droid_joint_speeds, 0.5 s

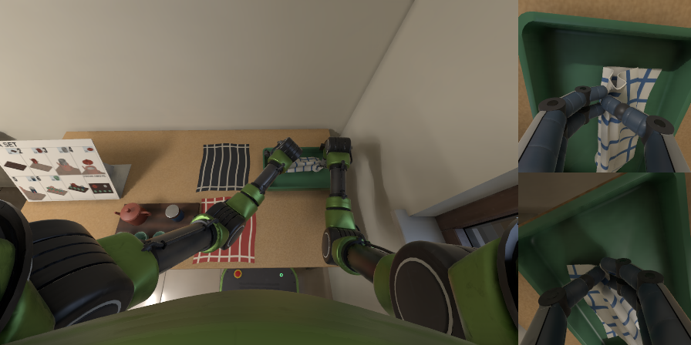R joints 6 12 86 -6 -59 -170, 607 -290 837, 0 1 -100, -97 26 0, 0, tips 0 -8 146, 12 4 147, -12 4 147. L joints -36 26 66 -27 -61 -135, 591 -93 835, 0 0 -100, 100 4 0, 0, tips 0 5 141, 12 -5 144, -12 -5 144. Torso joints 667. Base. Camera 100 0 1655, 48 1 -88, 2 -100 0

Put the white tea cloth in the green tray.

[0.00, 0.00, 0.00, 0.00, 0.00, 0.00, 1.00, 0.000, 0.000, 0.000, 0.000, 0.000, 0.000, 0.000, 0.000, 0.000, 0.00, 0.00, 0.00, 0.00, 0.00, 0.00, 1.00, 0.000, -0.002, -0.001, 0.000, 0.000, 0.000, 0.000, 0.000, 0.000, 0.000, 0.000, 0.000, 0.000]
